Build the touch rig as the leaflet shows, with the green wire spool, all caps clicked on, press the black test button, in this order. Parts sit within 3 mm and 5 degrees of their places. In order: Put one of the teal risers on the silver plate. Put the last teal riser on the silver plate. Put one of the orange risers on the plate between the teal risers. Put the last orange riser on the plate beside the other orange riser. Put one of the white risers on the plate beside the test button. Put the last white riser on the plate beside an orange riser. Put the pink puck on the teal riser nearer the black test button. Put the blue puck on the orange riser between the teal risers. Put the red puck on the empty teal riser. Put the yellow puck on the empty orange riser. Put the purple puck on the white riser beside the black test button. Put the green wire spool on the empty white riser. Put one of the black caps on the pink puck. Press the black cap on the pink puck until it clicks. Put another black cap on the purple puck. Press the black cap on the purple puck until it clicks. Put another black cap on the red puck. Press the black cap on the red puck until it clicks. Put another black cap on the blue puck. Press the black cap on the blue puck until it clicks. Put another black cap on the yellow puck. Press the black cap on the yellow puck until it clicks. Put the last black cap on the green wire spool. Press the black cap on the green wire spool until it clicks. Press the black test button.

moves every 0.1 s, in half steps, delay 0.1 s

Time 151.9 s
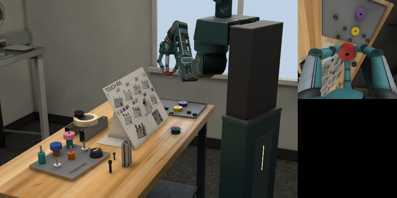C518 R519633786501600501578500438043t500470652i525515653m474515652e541621727

R424434472500492500500
R418440470500492500500
R414448468500492500500
R412458466498492500500
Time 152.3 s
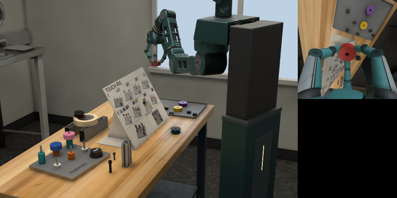C518 R505620780500600501582500442043t500469652i525515653m474515652e530611727

R410470466498492500500
R412480466500492500500
R428488474500494500500
R450494484500496502500
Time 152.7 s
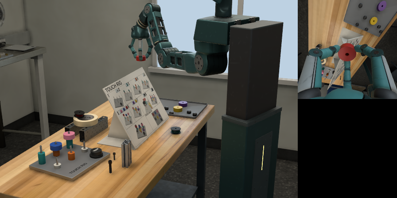C518 R483612772501600500585499448043t500469652i525515653m474515652e517604724

R476498492
R494500498500498500500
R500500500t500514495m516489493
hold
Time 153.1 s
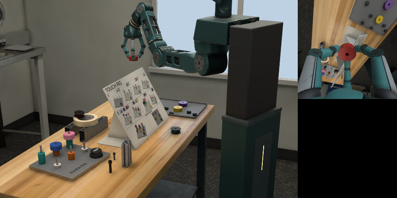C518 R476611770501600500586499450043t500469652i525515653m474515652e513602722

hold
Rm516489493 B500500498
Rm516489493 B499500492
Rm516489493 B499500485
Rm516489493 B499500479
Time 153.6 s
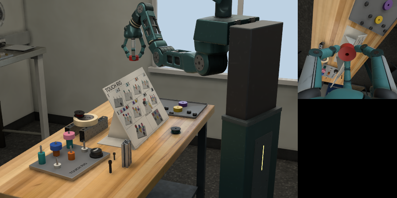C518 R477611770501600500586499449043t500470652i525515653m474515652e514602722

Rm516489493 B498500473
R502500502m516489493 B498500467
Rm516489493 B498500462
Rm516489493 B497500457
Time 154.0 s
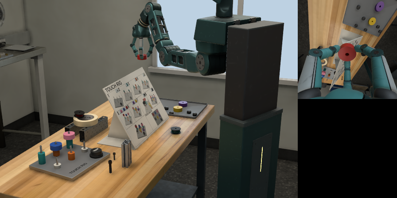C518 R489611777501600500582499443043t500470652i525515653m474515652e522602726

Rm516489493 B496500452
R502498500i483490493m516489493 B496500446
Rm516489493 B496500442
Rm516489493 B496500438
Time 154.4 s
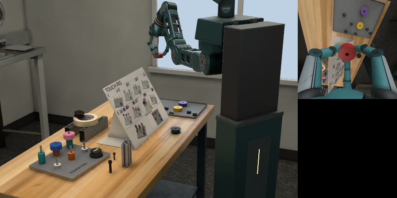C518 R512611786501600500573499432043t500470652i525515653m474515652e537602731

Rm516489493 B496500434
Rm516489493 B495500430
Rm516489493 B495500427
Rm516489493 B495500424
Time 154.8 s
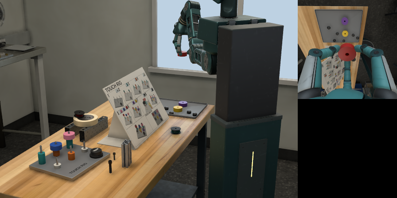C518 R544611793501600499558499419043t500469652i525515653m474515652e558602734

R502498499m516489493 B495500421
R502500499500502500500m516489493 B494500419
Rm516489493 B494500417
Rm516489493 B494500415
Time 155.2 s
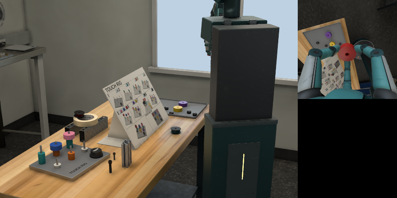C518 R584611792500600499537499407043t500469652i525515653m474515652e583602732

Rm516488493 B494500414
Rm515488493 B494501414
Rm515488494 B494501414
Rm515488494 B494501414
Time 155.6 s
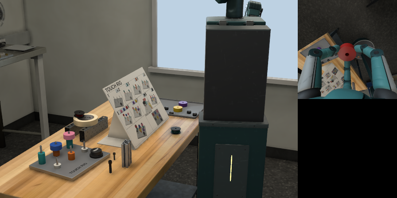C518 R625611781500600499512499401043t500469652i525515653m474515652e609602723

Rm515488493 B494501415
Rm515488493 B494501416
Rm515488493 B495501418
Rm515488493 B495501421
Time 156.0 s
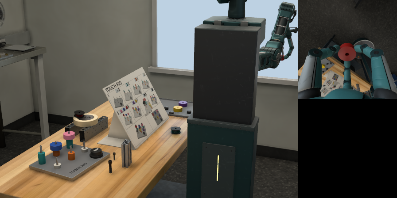C518 R663611760500600499486499401043t500469652i525515653m474515652e632602708

Rm515488493 B495501422
Ri484489493m515488493 B495501425
Ri484489493m515488493 B495501429
Ri484489493m515488493 B495500434
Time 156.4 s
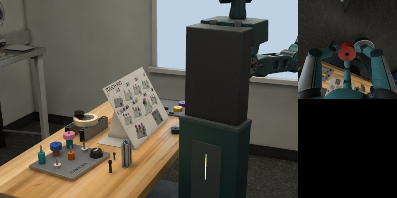C518 R691611733500600499463499407043t500469652i525515653m474515652e649602689

R498498502i484489493m515488493 B496500438
Ri484489493m515488493 B496500441
Ri484489493m515488493 B496500445
Ri484489493m515488493 B497500450
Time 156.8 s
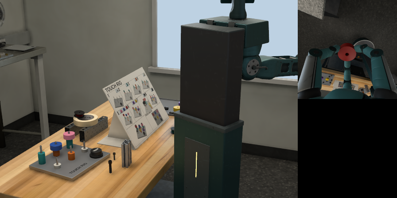C518 R709611706500600499446499416043t500469652i525515653m474515652e660602672

Ri484489493m515488493 B497500455
Ri484489493m515488493 B497500461
R498500502i484489493m515488493 B498500466
R498500502i484489493m515488493 B499500472
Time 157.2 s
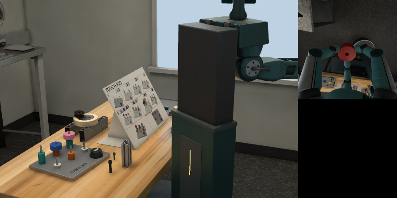C518 R718611685499600499435499424043t500469652i525515653m474515652e665602658

Ri484489493m515488493 B498500477
R500500502500498500500i484489493m515488493 B498500483
R499500502i484489493m515488493 B499500490
Ri484489493m515488493
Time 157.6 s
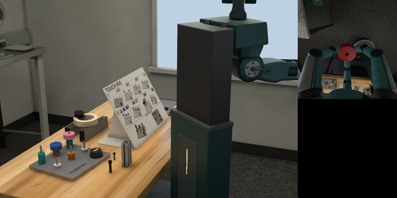C518 R722611674499600499430499429043t500469652i525515653m474515652e667602650

Ri484489493m515488493 B500500501
Ri484489493m515488493 B500500506
Ri484489493m515488493 B500500512
Ri484489493m515487493 B500500518
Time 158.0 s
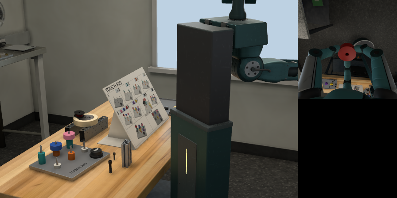C518 R722611674499600499430499429043t500469652i525515653m474515652e667602650

R498498500i484489493m515487493 B500500522
R499498502i484489493m515487493 B500500526
Ri484489493m514487493 B500500531
Ri484489493m514487493 B500500536
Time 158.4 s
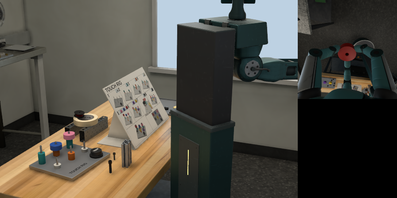C518 R719611682500600499434499425043t500469652i525515653m474515652e664602657

Ri484489493m514487493 B500500540
Ri484489493m514487493 B500500544
R498500502i484489493m514487493 B500500548
Ri484489493m514487493 B500500553
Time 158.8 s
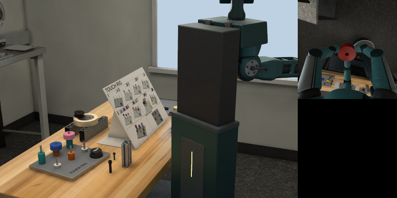C518 R709611701500600499444499417043t500469652i525515653m474515652e659602668

Ri484489493m514487493 B500500557
Ri484489493m514487493 B500500560
Ri484489493m514487493 B500500564
Ri484489493m514487493 B500500567
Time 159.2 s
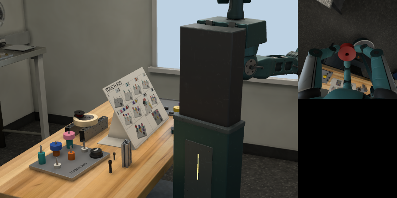C518 R693611725500600499459499409043t500469652i525515653m474515652e649602683

Ri484489493m514487493 B500500570
Ri484489493m514487493 B500500572
Ri485489493m514487493 B500500575
R498498499i485489493m514487493 B500500577
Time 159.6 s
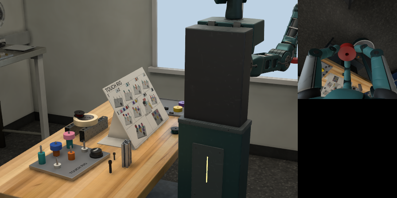C518 R668611749500600499479499402043t500469652i525515653m474515652e634602699

Ri485489493m514487493 B500500580
Ri485489493m514487493 B500500582
Ri485489493m514487493 B500500584
Ri485489493m514487493 B500500585
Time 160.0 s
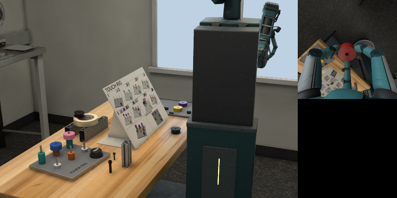C518 R634611769500600499503499400043t500469652i525515653m474515652e613602712

Ri485489493m514487493 B500500586
Ri485489493m514487493 B500500586
Ri485489493m514487493 B500500587
Ri485488493m514487493 B500500587
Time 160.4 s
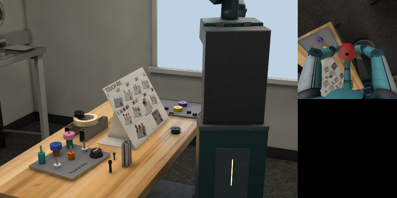C518 R593611781500600499528499404043t500469652i525515653m474515652e587602721

Ri485488493m514487493 B500500587
Ri485488493m514487493 B500500587
Ri485488493m513487493 B500500587
Ri485488493m513487493 B500500586
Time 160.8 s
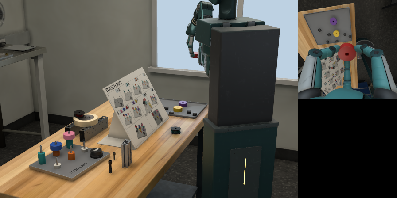C518 R550611782501600499552499415043t500469652i525515653m474515652e560602723

Ri485488493m513487493 B500500584
Ri485488494m513487494 B500500582
R500500500i485488494m513487494 B500500580
Ri485488494m513487494 B500500579
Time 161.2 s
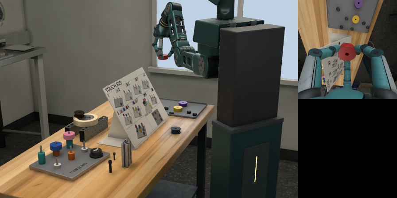C518 R509611773501600499572499431043t500469652i525515653m475515652e534602717

Ri485488493m513487493 B500500577
Ri486488493m513487494 B500500574
Rt500515494i486488493m513487494 B500500571
Ri486488493m513487494 B500500568
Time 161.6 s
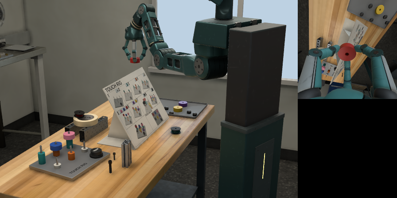C518 R475611755501600500586499449043t500469652i525515653m475515652e512602707

Ri486488493m513487493 B500500565
Ri486488494m513487494 B500500561
Ri486488494m513487494 B500500557
Ri486488494m513487494 B500500553
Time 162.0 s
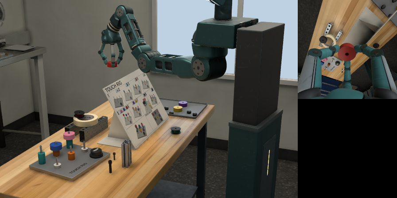C518 R450611734501600500594499467043t500469652i525515653m475515652e495602694

Ri486488493m513487494 B500500550
R502500501i486488493m513487494 B500500546
Ri486488493m513487494 B500500541
Ri486488494m513487494 B500500537
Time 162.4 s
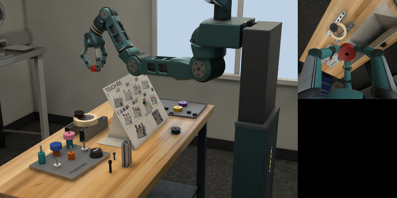C518 R434611715501600500598499482043t500469652i525515653m475515652e485602683

R502498501i486488494m512487494 B500500532
Ri486488494m512487494 B500500528
Ri486488493m512487494 B500500522
Ri486488493m512487494 B500500517
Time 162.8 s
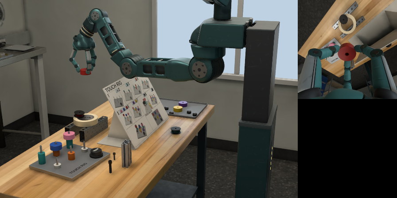C518 R425611701501600500600499492043t500469652i525515653m475515652e479602674

R501500503i486488493m512487494 B500500513
Ri487488493m512486494 B500500508
Ri487488493m512486494
Ri487488494m512486494
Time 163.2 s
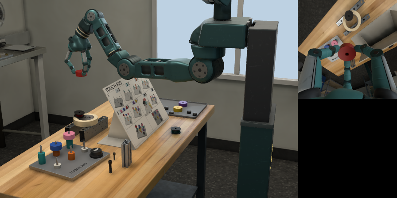C518 R421611695501600500600499496043t500469652i525515653m475515652e476602670

Ri487488494m512486494
Ri487488494m512486494
Ri487488494m512486494
Ri487488494m512486494
Ri487488494m512486494
Ri487488494m512486494
Ri487488494m512486494
Ri487488494m512486494
R499502497i487488494m512486494
R492510485500498500500i487488494m512486494
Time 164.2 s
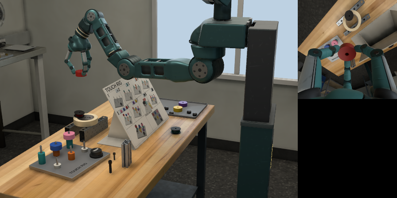C518 R422611695501600500600499496043t500469652i525515653m475515652e476602671

R483524468500494500500i487488494m512486494
R472538447500492500500i487488494m512486494
R462550430500490500500i487487494m512486494
R458556421500490500500i488487494m512486494
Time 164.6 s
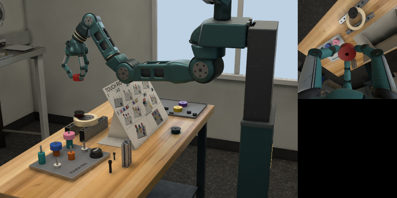C518 R418616689501600500600499500043t500469652i525515653m475515652e475606666

R459558420500490500500i488487494m511486494
R460558421500490500500i488487494m511486494
R458558421500490500500i488487494m511486494
R458558421500490500500i488487494m511486494
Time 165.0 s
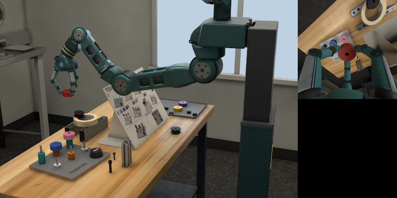C518 R409629672501600500600499508043t500469652i525515653m475515652e472615655

R458556421500490500500i488487494m511486494
R460558421499488502500i488487494m511486494
R460556421499488502500i488487494m511486494
R460556421500488500500i488487494m511486494
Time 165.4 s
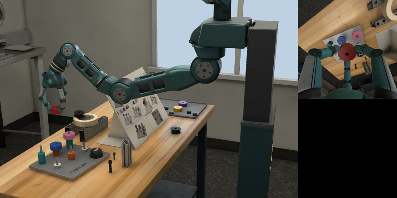C518 R400641654501600500599499516043t500469652i525515653m475515652e470620644

R460556418500488500500i488487494m511486494
R462558421499488502500i488487494m511486494
R466556428501490503500i488487494m511486494
R476548451501494503500i488487494m511486494
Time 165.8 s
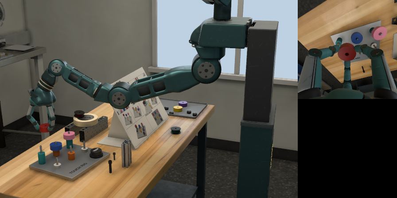C518 R391654637502600500597498525043t500469652i525515653m475515652e468621634

R487538473499496502500i488487494m511486494
R496522491i488487494m511486494
Ri488487494m511486494
Ri488487494m511486494
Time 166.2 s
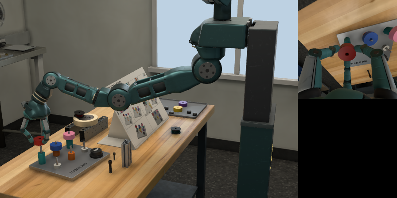C518 R388663630501600500596499528043t500469652i525515653m475515652e468621630

Ri488487494m511486494
R500500500i488487494m511486494
Ri488487494m511486494
R502504501i488487494m511486494
R502510501i489487494m511486494
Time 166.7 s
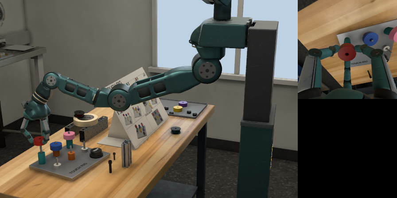C518 R388663630501600500596499528043t500469652i525515653m475515652e468621630

R502514501i489487494m511486494
R500516500i489487494m511486494
R499522502i489487494m511486494
R500532500i489487494m511486494
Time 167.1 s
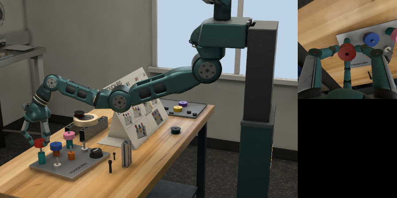C518 R388665630501600500596499528043t500469652i525515653m475515652e469623630

R502534501t500508498i494493498m506493498
R500528500t500499500i499500500m501500500
R500518500i501500500m499500500
Rt500499500i501501500m499501500
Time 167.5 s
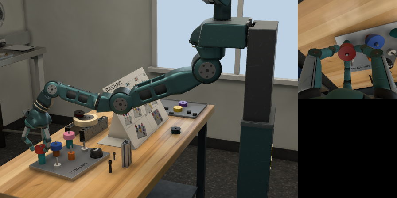C518 R388672630501600500596499528045t500468652i526515653m474515653e469625630

Rt500499500i502501500m498501500
Rt500498500i502501500m498501500
Rt500493500i506504500m494503500
Rt500495500
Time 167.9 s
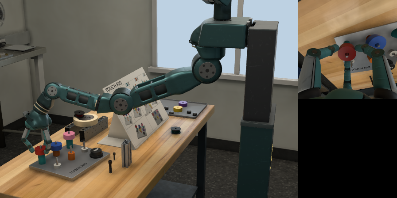C518 R388673630501600500596499528051t500465652i529516653m472516653e470625630

Rt500498500
R502500501i502501499
hold
hold
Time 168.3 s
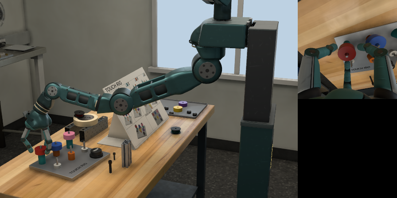C518 R388673630501600500596499528060t500461652i533519653m467519653e470625630

hold
R500478500
R500454500
R502428501500498500500
R507412504500494500500
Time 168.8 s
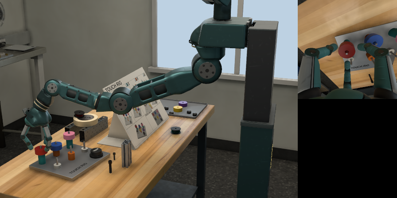C518 R388668630501600500596499528061t500462652i534520652m467519653e469624630

R506400505500492500500
R509398505500490500500
R509396505500490500500
R509398505500490500500
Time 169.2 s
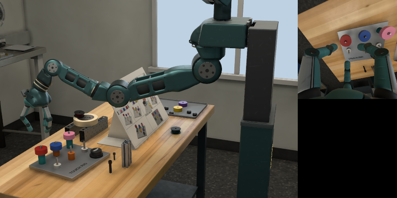C518 R389648631500600500594500533061t500462652i534520652m467519653e466616631

R509396505501490498500
R512398504499490497500
R512398504498492499500
R512408504500494500500
